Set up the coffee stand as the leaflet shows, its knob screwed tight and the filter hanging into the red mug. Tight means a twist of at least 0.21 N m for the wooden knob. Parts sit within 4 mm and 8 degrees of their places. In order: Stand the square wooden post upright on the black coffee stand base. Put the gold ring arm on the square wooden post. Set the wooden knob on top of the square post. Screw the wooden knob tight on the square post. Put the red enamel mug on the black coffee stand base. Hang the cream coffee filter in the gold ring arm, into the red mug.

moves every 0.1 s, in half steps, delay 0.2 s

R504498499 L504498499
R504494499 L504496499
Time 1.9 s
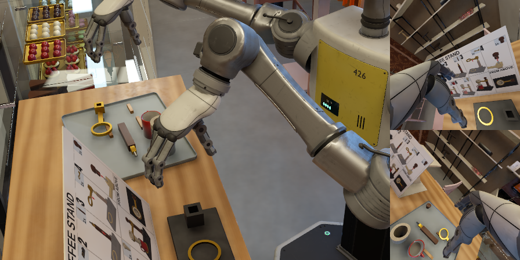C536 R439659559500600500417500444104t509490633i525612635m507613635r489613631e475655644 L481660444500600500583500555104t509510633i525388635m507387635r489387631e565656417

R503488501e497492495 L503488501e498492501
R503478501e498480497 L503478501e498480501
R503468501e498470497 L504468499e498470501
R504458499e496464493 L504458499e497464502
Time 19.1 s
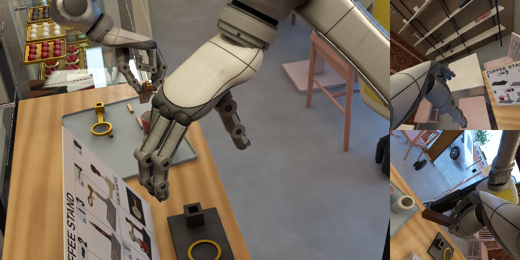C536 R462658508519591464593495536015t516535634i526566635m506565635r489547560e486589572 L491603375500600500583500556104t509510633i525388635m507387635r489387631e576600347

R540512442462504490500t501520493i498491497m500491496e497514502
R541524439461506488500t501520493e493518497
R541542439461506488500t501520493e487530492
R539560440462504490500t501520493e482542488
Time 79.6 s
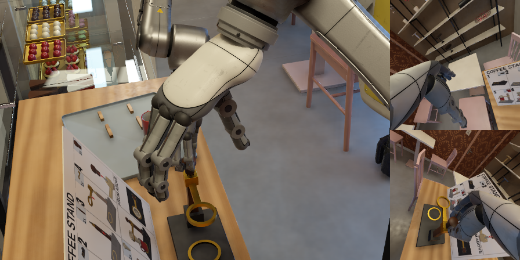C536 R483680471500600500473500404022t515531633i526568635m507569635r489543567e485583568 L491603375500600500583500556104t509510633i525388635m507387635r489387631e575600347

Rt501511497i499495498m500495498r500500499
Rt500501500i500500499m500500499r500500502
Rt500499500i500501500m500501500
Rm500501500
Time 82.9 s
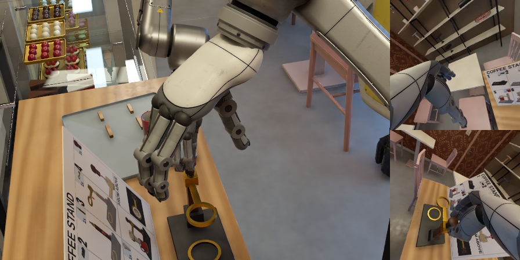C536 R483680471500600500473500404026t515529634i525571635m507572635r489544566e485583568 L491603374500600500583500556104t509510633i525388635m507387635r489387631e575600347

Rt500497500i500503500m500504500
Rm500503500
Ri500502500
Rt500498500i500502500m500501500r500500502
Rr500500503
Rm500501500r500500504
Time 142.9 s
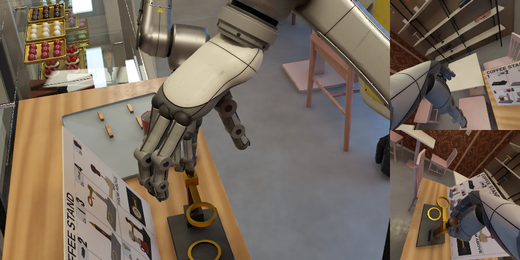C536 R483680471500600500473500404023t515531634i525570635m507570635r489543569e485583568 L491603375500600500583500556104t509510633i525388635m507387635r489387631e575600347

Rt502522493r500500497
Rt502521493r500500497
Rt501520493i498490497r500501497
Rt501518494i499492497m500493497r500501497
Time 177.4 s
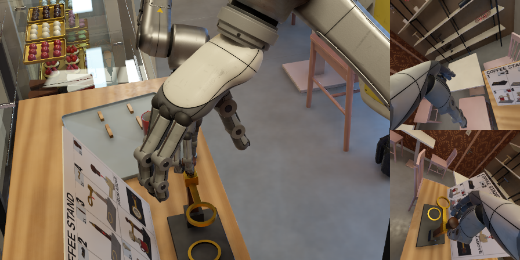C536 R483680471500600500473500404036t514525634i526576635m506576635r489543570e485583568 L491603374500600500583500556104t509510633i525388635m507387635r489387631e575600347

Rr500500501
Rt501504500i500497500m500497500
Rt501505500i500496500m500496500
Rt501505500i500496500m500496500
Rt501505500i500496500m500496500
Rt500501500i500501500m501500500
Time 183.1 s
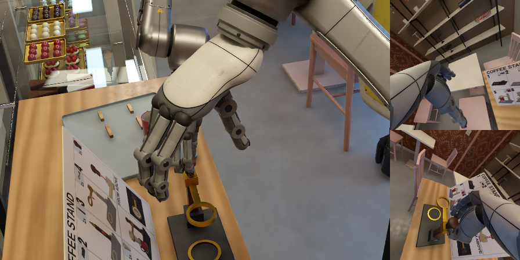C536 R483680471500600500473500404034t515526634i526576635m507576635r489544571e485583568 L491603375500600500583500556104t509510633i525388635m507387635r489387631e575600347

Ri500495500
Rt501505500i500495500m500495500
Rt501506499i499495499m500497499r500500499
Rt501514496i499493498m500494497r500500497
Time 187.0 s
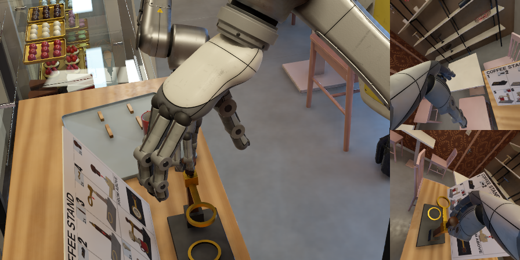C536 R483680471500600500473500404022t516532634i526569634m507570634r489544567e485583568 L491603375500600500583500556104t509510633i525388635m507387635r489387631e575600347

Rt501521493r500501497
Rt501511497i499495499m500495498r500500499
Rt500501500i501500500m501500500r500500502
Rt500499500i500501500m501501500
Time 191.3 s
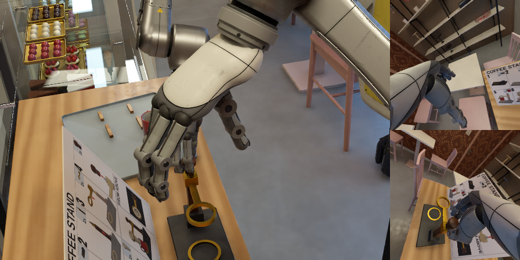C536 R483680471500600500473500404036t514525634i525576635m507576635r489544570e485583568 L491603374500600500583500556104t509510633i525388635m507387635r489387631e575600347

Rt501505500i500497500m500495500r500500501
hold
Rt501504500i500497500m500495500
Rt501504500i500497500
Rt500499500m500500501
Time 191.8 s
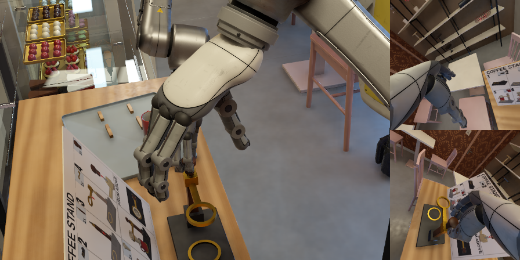C536 R483680471500600500473500404028t515529634i525574635m507572635r489544571e485583568 L491603375500600500583500556104t509510633i525388635m507387635r489387631e575600347

Ri500497501m500501500
Rt500505499i500500501m500497499
Rt501515496i499496499m500492497r500500497
Rt502523494i499492497m499489496
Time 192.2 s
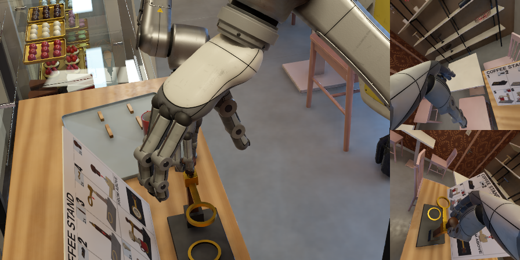C536 R483680471500600500473500404027t515528634i525570636m507572636r489544571e485583568 L491603375500600500583500556104t509510633i525388635m507387635r489387631e575600347

Rt502520494i499493497r500500497
Rt501509498i500497499m500495498r499500500
Rt500499500i500501501m501500500r500500502
Rt500498500m501501500
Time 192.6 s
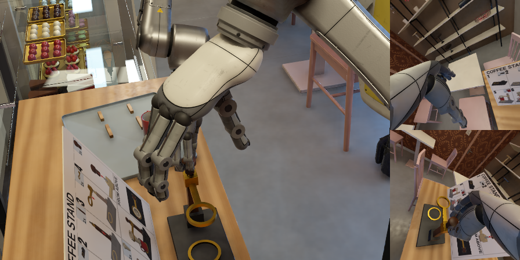C536 R483680471500600500473500404024t515530634i526571635m507571635r489544570e485583568 L491603375500600500583500556104t509510633i525388635m507387635r489387631e575600347

Rt500498500i500501500m500501500
Rt500499500i500501500m500502500
Rt500499500i500502500
Rt499496500i500505500m500504500
hold
Ri500504500m500504500
Rt500499500m500502500r500500501
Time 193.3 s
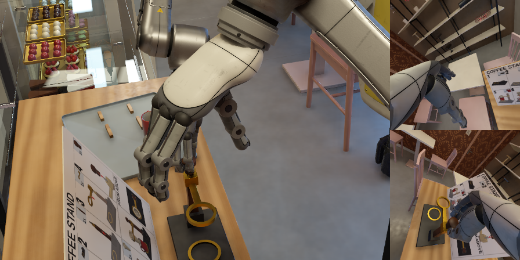C536 R483680471500600500473500404032t515527634i525574635m507574635r489544570e485583568 L491603374500600500583500556104t509510633i525388635m507387635r489387631e575600347

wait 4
Rt501503500i500496500m500496500
Rt501505500i500495500m500495500
Ri500494500m500495500
Rt501504500i500495500m500495500
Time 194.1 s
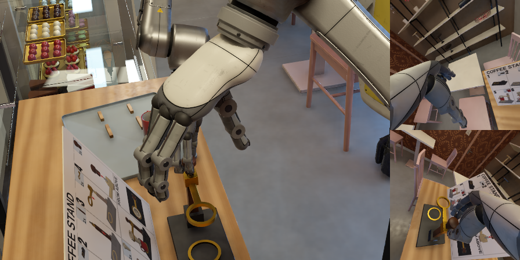C536 R483680471500600500473500404033t515526634i525575636m507575636r489544571e485583568 L491603374500600500583500556104t509510633i525388635m507387635r489387631e575600347

Rt500501500
Rt500507498i500497499m500496498r500500499
Rt501516495i499493497m499493496r500500497
Rt502522494i499491497m499491496
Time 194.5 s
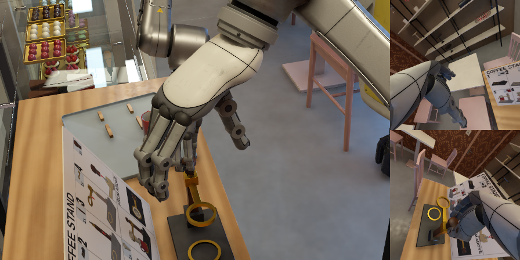C536 R483680471500600500473500404024t515530634i526569635m507570635r489544571e485583568 L491603374500600500583500556104t509510633i525388635m507387635r489387631e575600347

Rt502521493r500500497
Rt501521493i498491497m500491496r500500497
Rt500513496i499494498m500494498r500500497
Rt500512497r500500497
Rt500512497r500501497
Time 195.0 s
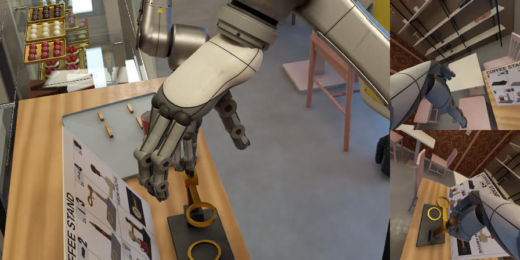C536 R483680471500600500473500404022t516532633i526569635m506570635r489544567e485583568 L491603375500600500583500556104t509510633i525388635m507387635r489387631e575600347

Rt500506498i499497499m500497499r500500499
Rt500501500i499500500m500500499r500500502
Rt500500499i500501500m500501500
Rt500500499i500501500m500501500
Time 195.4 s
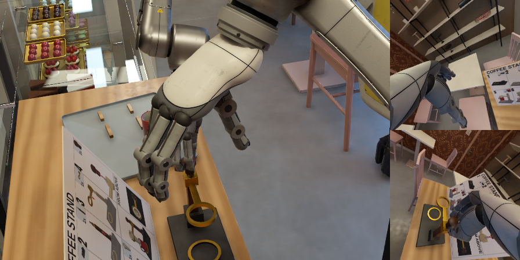C536 R483680471500600500473500404023t515530634i526569635m506570635r489544564e485583568 L491603374500600500583500556104t509510633i525388635m507387635r489387631e575600347

Rt500500499i500501500m500501500
Ri500502500m500502500
Rt499497500i500504500m500504500
Rt499496501
hold
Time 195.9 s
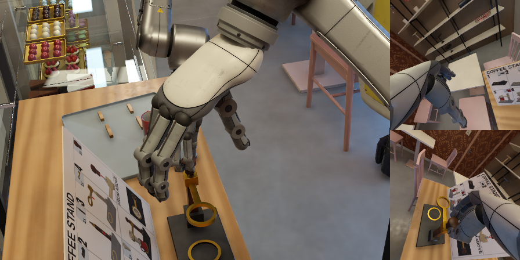C536 R483680471500600500473500404028t515528633i526572635m506573635r489544566e485583568 L491603374500600500583500556104t509510633i525388635m507387635r489387631e575600347

Ri500502500m500501500r500500502
Rm500501500r500499504
Ri500502500
Rr500500503
hold
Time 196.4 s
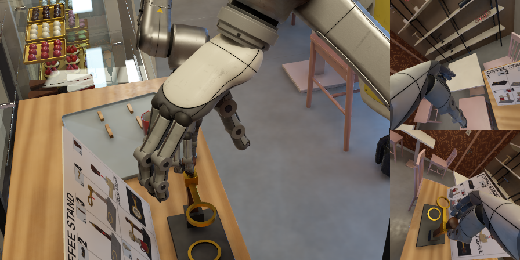C536 R483680471500600500473500404035t514525634i526575635m506576635r489543569e485583568 L491603374500600500583500556104t509510633i525388635m507387635r489387631e575600347

Rt501503500i500497500m500497500
Rt501505500m500496500
Ri500496500
Rt501504500i500496500m500496500
Rt501503500m500496500
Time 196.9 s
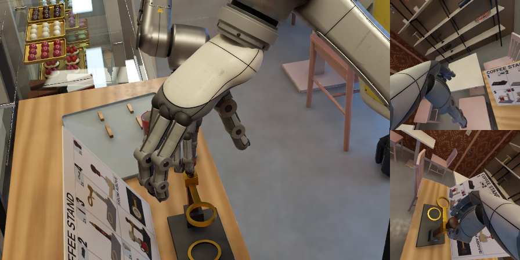C536 R483680471500600500473500404029t515528634i526574635m506573635r489544571e485583568 L491603374500600500583500556104t509510633i525388635m507387635r489387631e575600347

Rt500498500i500497500
Rt500507498m500498499r500500499
Rt501515496i499495499m500495498r500500497
Rt502522494i499493498m500493497
Rt501517495i499494498m500494497r500500497
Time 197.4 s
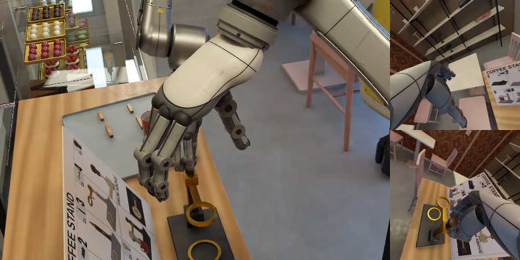C536 R483680471500600500473500404024t515530634i526570635m506570635r489544570e485583568 L491603374500600500583500556104t509510633i525388635m507387635r489387631e575600347

Rt501515496i499493498m500492497r500500497
Rt501515496r500500497
Rt501515496r500500497
Rt501515496r500501497
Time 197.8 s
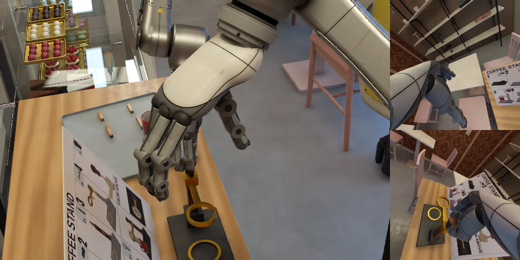C536 R483680471500600500473500404022t516532634i526569635m507570635r489544566e485583568 L491603375500600500583500556104t509510633i525388635m507387635r489387631e575600347

Rt501515496i499494498m500493498r500501497
Rt500507498i499497499m500496499r500500499
Rt500501500i500500501m500500499r500499502
Rt500499500i500501500m500501500
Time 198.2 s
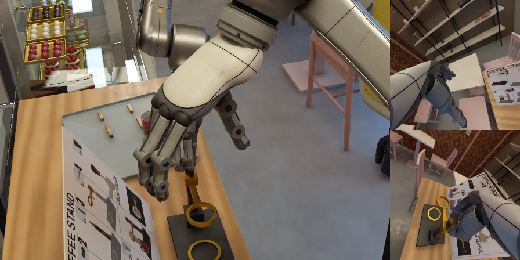C536 R483680471500600500473500404022t515531634i526569635m507570635r489545562e485583568 L491603375500600500583500556104t509510633i525388635m507387635r489387631e575600347

hold
Rt500500499i500501499m500501500
Rt500499500i500502500m500501500
Rt499497500i500504500m500505500
Rt499496500m500504500
Rt500497500
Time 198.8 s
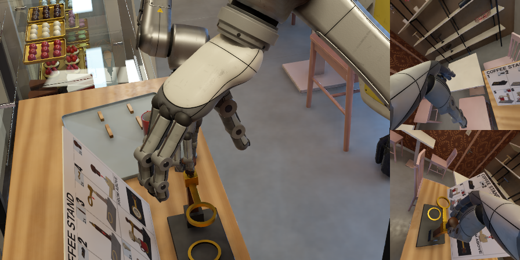C536 R483680471500600500473500404027t515528634i526572635m507572635r489544565e485583568 L491603374500600500583500556104t509510633i525388635m507387635r489387631e575600347

Ri500502500r500500503
Rm500501500r500500505
Rr500500505
hold
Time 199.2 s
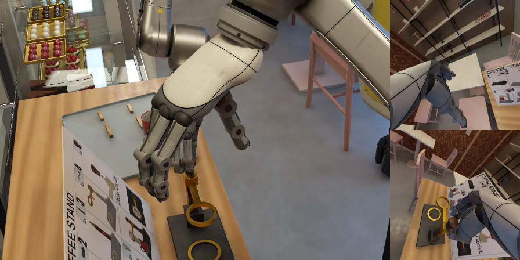C536 R483680471500600500473500404034t514525634i526575635m507576635r489543566e485583568 L491603374500600500583500556104t509510633i525388635m507387635r489387631e575600347

Ri500501500r500500502
Rt500503500i500498500m500497500
Rt501504500i500497500m500496500
hold
Rt500503500i500497500m500496500
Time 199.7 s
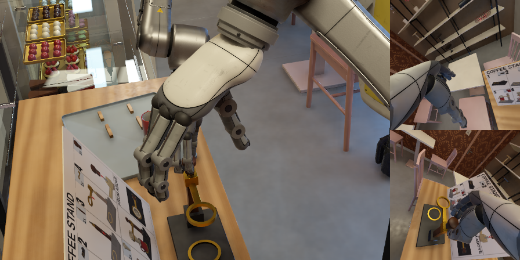C536 R483680471500600500473500404033t515526634i526575635m507575635r489543571e485583568 L491603374500600500583500556104t509510633i525388635m507387635r489387631e575600347

Rt500503501i500497501m500496501
Rt500500501i500497500
Ri500501500m500500499
Rt501508498i500499499m500497498r500500499
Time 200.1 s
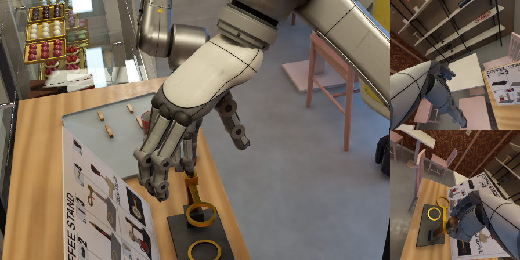C536 R483680471500600500473500404026t515529634i526572635m507571635r489543571e485583568 L491603375500600500583500556104t509510633i525388635m507387635r489387631e575600347

Rt501510497i499498499r500500497
Rt501509497
Rt500510497i499497499m500495498r500500497
Rt501512497i500495499m500494498r500500497
Rt501515496i500494499m499493498r500500497
Rt501515496r500500497
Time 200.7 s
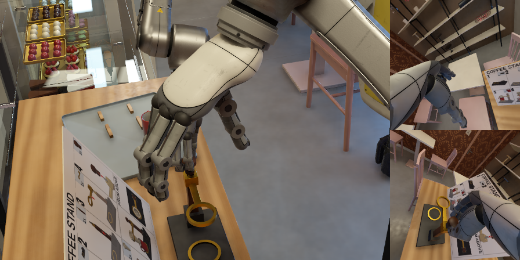C536 R483680471500600500473500404023t515531634i525570634m507570635r489544568e485583568 L491603375500600500583500556104t509510633i525388635m507387635r489387631e575600347

Rt501516496i499494499m500492498r500501497
Rt500508498i499497499m500496499r500500499
Rt500499500i500500499m501500500r500500502
Ri500501500m500501500
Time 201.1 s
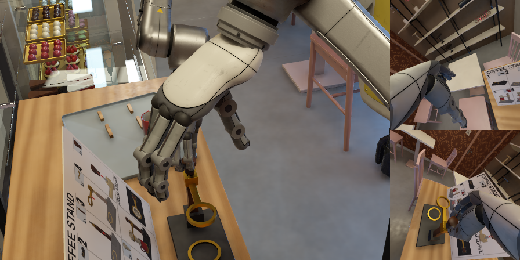C536 R483680471500600500473500404022t515531634i526569635m506570635r489544564e485583568 L491603375500600500583500556104t509510633i525388635m507387635r489387631e575600347

Ri500501500m500502500
Rt500500499i500502500
Rt500499500m500502500
Rt499497500i500503500m500504500
hold
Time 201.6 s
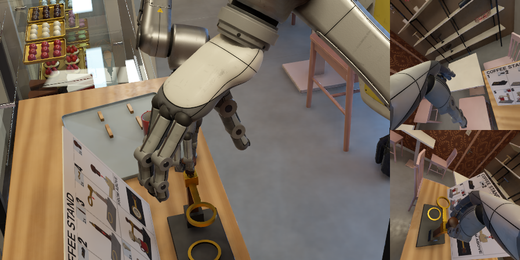C536 R483680471500600500473500404027t515529634i526572634m507572635r489544566e485583568 L491603374500600500583500556104t509510633i525388635m507387635r489387631e575600347

Rr500500501
Rt500498500i500502501m500501500r500500503
Ri500502501m500501500r500500504
hold
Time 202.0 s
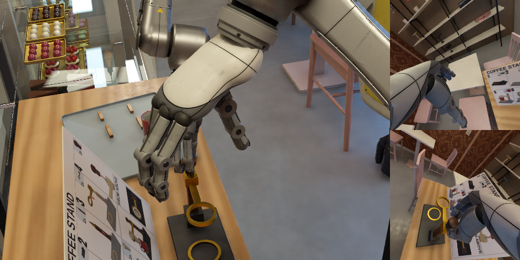C536 R483680471500600500473500404033t515526634i526574635m507575635r489544567e485583568 L491603374500600500583500556104t509510633i525388635m507387635r489387631e575600347

Ri500501500r500500502
hold
Rt500503500i500496500m500497500r500500501
Rt501504500i500495500m500495500
Rt501504500i500495500
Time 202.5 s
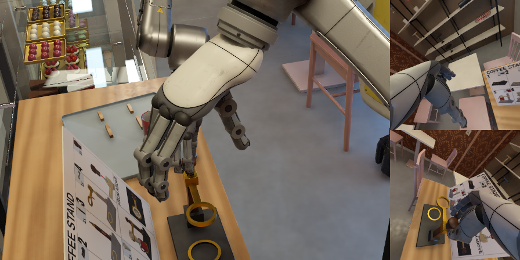C536 R483680471500600500473500404034t514525634i526575635m507576635r489544571e485583568 L491603374500600500583500556104t509510633i525388635m507387635r489387631e575600347

Rt501504500i500496500m500495500
hold
Rm500499499
Rt501511497i499494498m500495498r500500498
Rt502520494i499490497m500491496r500500497
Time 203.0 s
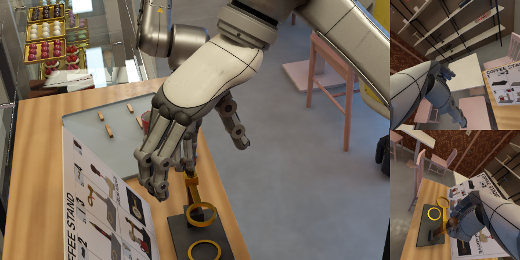C536 R483680471500600500473500404024t515530634i526569636m507570635r489544571e485583568 L491603374500600500583500556104t509510633i525388635m507387635r489387631e575600347

Rt502521493r500500497
Rt501518495r500500497
Rt501514497i498493498m499493498r500500497
Rt501513497r500500497
Rt501513497r500500497
Rt500507498i500496499m500497499r500500499
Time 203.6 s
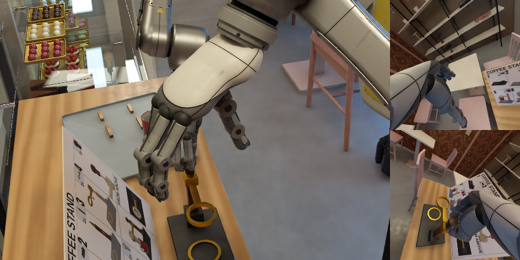C536 R483680471500600500473500404022t515531634i526569635m507569635r489544566e485583568 L491603375500600500583500556104t509510633i525388635m507387635r489387631e575600347

Rt500501500i501500500m501500500r500500502
Rt500500499i501501500m501501500
Rt500500499i500501500m500501500
Rt500500499i500501500m500501500
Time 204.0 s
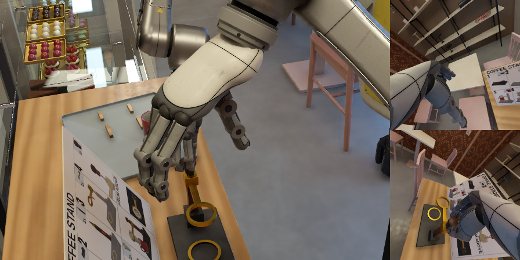C536 R483680471500600500473500404025t515529634i526569635m507570635r489544566e485583568 L491603374500600500583500556104t509510633i525388635m507387635r489387631e575600347

Rt500499500i500501500m500502500
Rt499496501i500505500m500506500
Rt499495501i500506500r500500502
Rt499497500r500500503
Rt500499500m500501500r500500503
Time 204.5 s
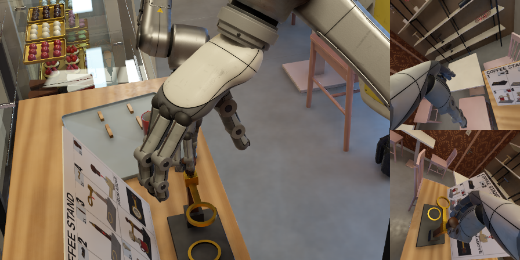C536 R483680471500600500473500404031t515527634i526573635m507575635r489544567e485583568 L491603374500600500583500556104t509510633i525388635m507387635r489387631e575600347

Ri499501500r500500503
hold
hold
hold
Rt501504500i500496500m500497500
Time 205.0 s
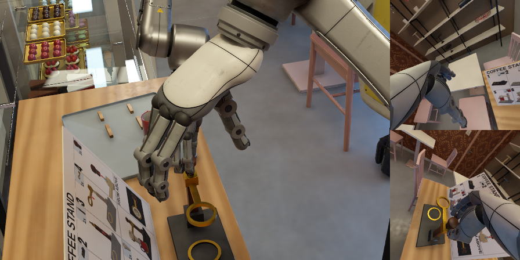C536 R483680471500600500473500404036t514525634i525577635m507577635r489544571e485583568 L491603374500600500583500556104t509510633i525388635m507387635r489387631e575600347

Rt501505500i500495500m500495500
Rt501505500i500495500
Rt501504500i500495500m500495500
Rt500499500i500499500m500499500
Rt500506499i500498499m500498499r500500499
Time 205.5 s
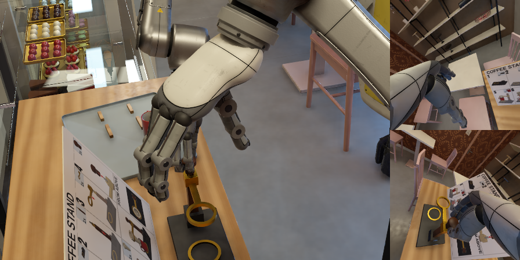C536 R483680471500600500473500404026t515529634i525571635m507572635r489544571e485583568 L491603375500600500583500556104t509510633i525388635m507387635r489387631e575600347

Rt501515496i499494498m500495497r500500497
Rt502523493i499490497m500490496
Rt502522493i499490497r500500497
Rt502522493i499489497m499489497r500500497
Rt502522493r500500497
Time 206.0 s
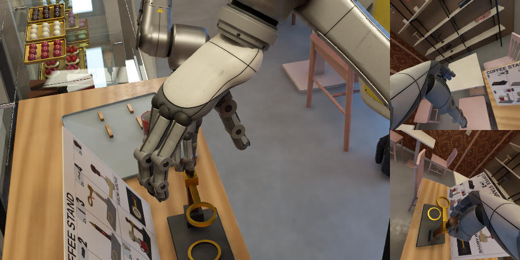C536 R483680471500600500473500404022t515531634i525569635m507570634r489544569e485583568 L491603375500600500583500556104t509510633i525388635m507387635r489387631e575600347

Rt502522493r500500497
Rt502521493i498490497m500491496r500501497
Rt501511497i499495498m500496498r500500499
Rt500501500i500501500m501500500r500500502
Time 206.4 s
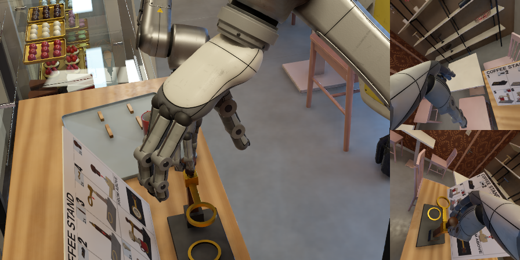C536 R483680471500600500473500404021t515531634i526568635m506569635r489544565e485583568 L491603374500600500583500556104t509510633i525388635m507387635r489387631e575600347

Rt500499500m500501500
Ri500501500
Rt500500499m500501500
Rt500500499i500501500m500501500
Rt499496500i500505500m500506500
